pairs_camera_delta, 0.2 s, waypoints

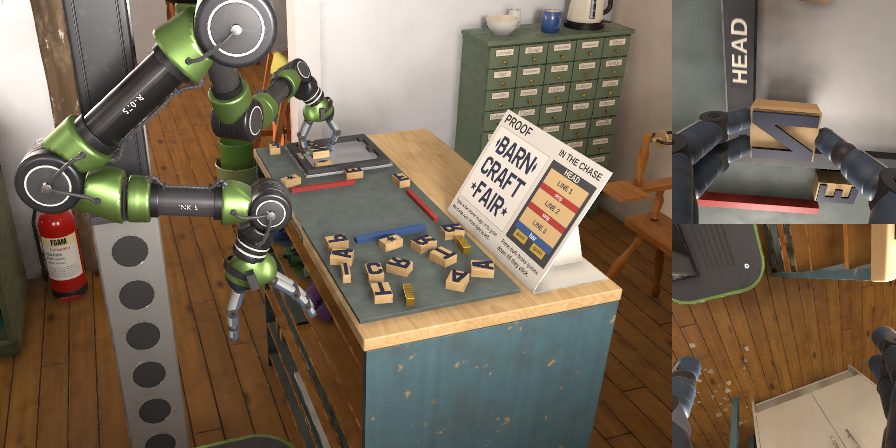R -118 175 1344, 27 83 49, 94 -33 3, 126, tips 0 -75 146, 12 74 147, -12 74 147. L -49 -221 2148, 0 89 46, 95 -15 28, 45, tips 0 31 145, 12 -31 147, -12 -31 146. Base. Camera 876, -1 -89 -47

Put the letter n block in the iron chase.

R: position x=+0 y=+0 z=+0 rotation rx=+0.0 ry=+0.1 rz=-0.2 index index_x=+0 index_y=+0 index_z=+0 middle middle_x=+0 middle_y=+0 middle_z=+0 | L: position x=+0 y=+7 z=+3 rotation rx=+0.4 ry=+0.1 rz=-0.3 grip=-15 thumb thumb_x=+0 thumb_y=-11 thumb_z=-2 index index_x=+0 index_y=+8 index_z=-2 middle middle_x=+0 middle_y=+8 middle_z=-2 | base forward=+0 left=+0 turn_left=+0.0
